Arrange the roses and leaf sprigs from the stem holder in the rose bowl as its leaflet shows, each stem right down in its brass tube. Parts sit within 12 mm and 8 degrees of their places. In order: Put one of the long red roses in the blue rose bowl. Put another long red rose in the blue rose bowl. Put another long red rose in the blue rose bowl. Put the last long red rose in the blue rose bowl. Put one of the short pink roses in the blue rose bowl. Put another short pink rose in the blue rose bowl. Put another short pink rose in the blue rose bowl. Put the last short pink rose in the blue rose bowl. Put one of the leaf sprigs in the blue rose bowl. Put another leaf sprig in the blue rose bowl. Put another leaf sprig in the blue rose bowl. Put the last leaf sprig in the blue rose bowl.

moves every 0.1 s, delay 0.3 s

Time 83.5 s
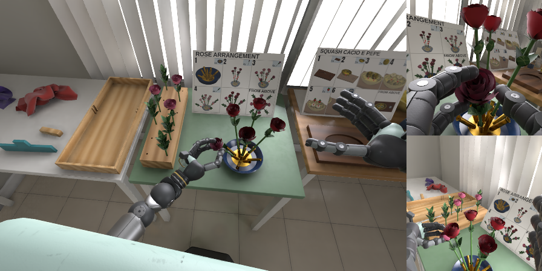C553 R571583321428507569567485573126t500425645i523574647m500574647r477574647e612617209 L508640343569491572571490430044t500532645i523495645m500471646r477488646e419633227

L499500499
hold
hold
Lt500493499m500506499r500503499
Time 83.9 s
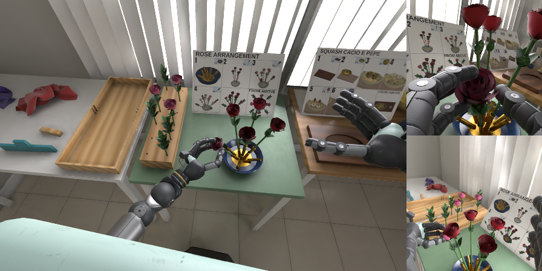C553 R571583321428507569567485573126t500425645i523574647m500574647r477574647e612617209 L508640343569492572571490430044t500532645i523495645m500471646r477488646e418633226

Lt500497500m500502500r500501500
Lt500501500m500499500r500499500
Li500499500
Lt500501500i500498500m500499500r500499500
Lt500501500m500499500r500499500
Lt500503500i500496501m500497500r500497500
L499499499t500506500i500489501m500494500r500491500
Lt500509500i500485500m500491500r500482499
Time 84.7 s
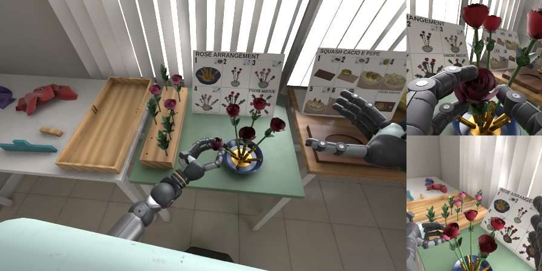C553 R571583321428507569567485573126t500425645i523574647m500574647r477574647e612617209 L508641343569492572571490430048t500534645i523494645m500469647r477487647e418632226

Lt500511500i500478500m500490500r500478499
Lt500513500i500479501m500489500r500478500
Lt500512500i500476501m500489500r500483500
Lt500508500i500483501m500493500r500490500
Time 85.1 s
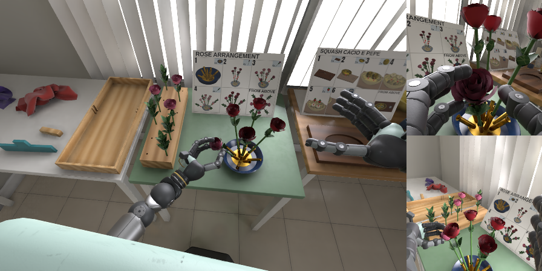C553 R571583321428507569567485573126t500425645i523574647m500574647r477574647e612617209 L508641343569492572571490430061t500540645i523483645m500462647r477475646e418632226

Lt500503500m500498500r500496500
hold
L495500495t500499500m500502500
L490500490t500498500m500503500
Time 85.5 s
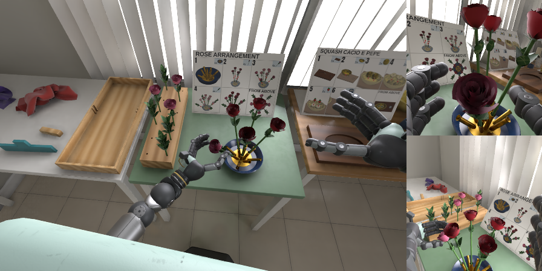C553 R571583321428507569567485573126t500425645i523574647m500574647r477574647e612617209 L508640343569492572571490430083t500552645i523458647m500451647r477456646e418632226

L484501483t500497500m500503500
L479500480t500496500m500503500
L480487490501500501500
L485471505500499503500t500497500
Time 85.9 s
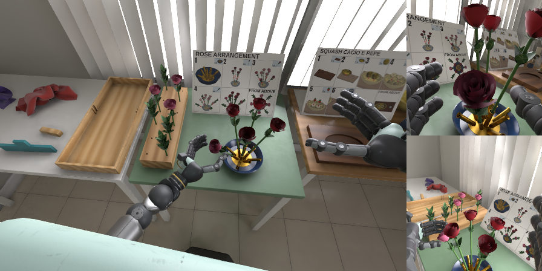C553 R571583321428507569567485573126t500425645i523574647m500574647r477574647e612617209 L506641341569492572571490430081t500551645i523456647m500452647r477455646e416631224

L487464519499498504500
L486463530498497505500
L483467537497496505500
L480472539496495506500
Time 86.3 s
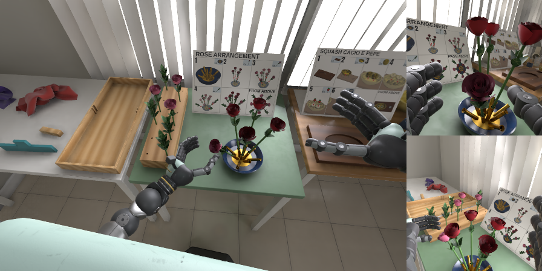C553 R571583321428507569567485573126t500425645i523574647m500574647r477574647e612617210 L498633338569494572572492431075t500548645i523456647m500455647r477455646e409628221

L475477539496494506500
L471480540496494507500
L468485538496494507500
L466488537495493507500
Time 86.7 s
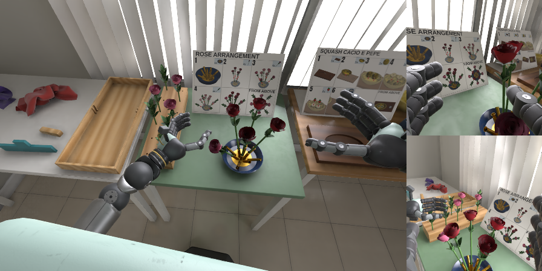C553 R571583321428507569567485573126t500425645i523574647m500574647r477574647e612617209 L490620355564503577577495436074t500547645i523456647m500455647r477455646e406630235

L463490535495493507500
L461492534495493508500
L460496532494493508500
L458500531494492509500e481483528
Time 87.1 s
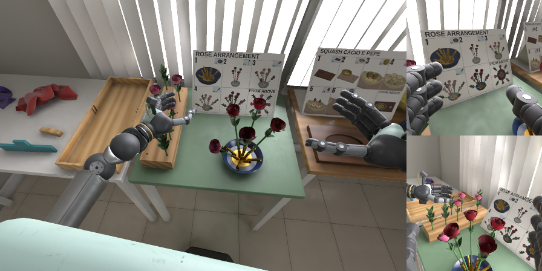C553 R571583321428507569567485573126t500425645i523574647m500574647r477574647e612617209 L478615370557514581582499443074t500547645i523456647m500455647r477455646e401628247

L459506528494492509500
L459511526493491510500
L465518522493491509500
L472522518494492508500
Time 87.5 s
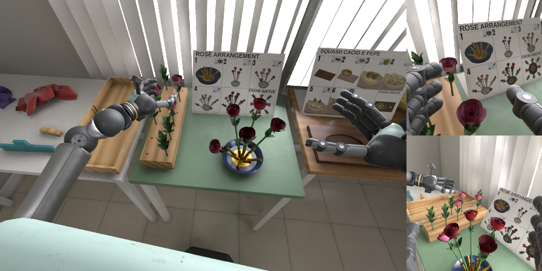C553 R571583321428507569567485573126t500425645i523574647m500574647r477574647e612617209 L458614386543529586588506454074t500547645i523456647m500455647r477455646e391620262

L481522513495494507500
L488520508496495505500
L495512503498497503500
L499503500
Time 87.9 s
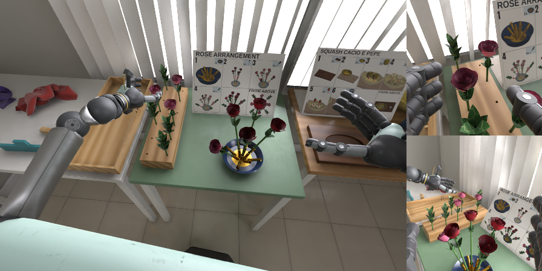C553 R571583321428507569567485573126t500425645i523574647m500574647r477574647e612617209 L445621395530540587592512463074t500547645i523456647m500455647r477455646e390618267

hold
hold
hold
hold
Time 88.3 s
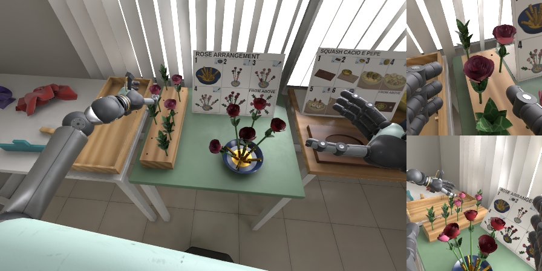C553 R571583320428507569567485573126t500425645i523574647m500574647r477574647e612617209 L441627398523545586593516466074t500547645i523456647m500455647r477455646e391618268

hold
L501499499
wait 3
L503503506t500498500i500503500m500503500r500503500
L506507513t500496500i500505500m500505500r500505500e507501512
L508510517t500496500r500505500
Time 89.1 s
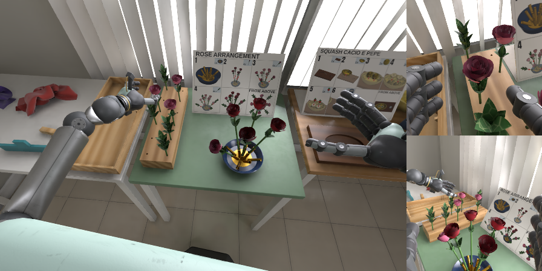C553 R571583321428507569567485573126t500425645i523574647m500574647r477574647e612617209 L442627398523545586593516467074t500547645i523456647m500455647r477455646e392618268

L507511518t500495500i500505500m500505500r500505500
L506509516t500495500i500505500m500505500r500505500
L504506513t500495500i500505500m500505500r500505500
L502503508t500495500i500505500m500505500r500505500
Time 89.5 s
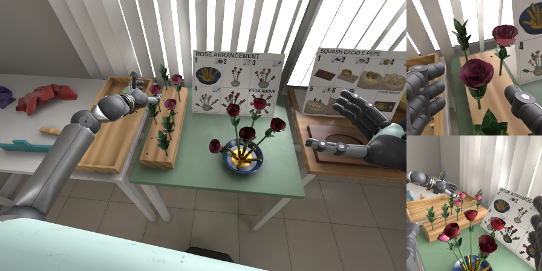C553 R571583321428507569567485573126t500425645i523574647m500574647r477574647e612617209 L444630403523545586593516467068t500544645i523459647m500459647r477459646e394619272

L501502504t500495500i500505500m500505500r500505500
Lt500495500i500505500m500505500r500505500
Lt500495500i500506500m500506500r500505500
Lt500495500i500506500m500506500r500505500
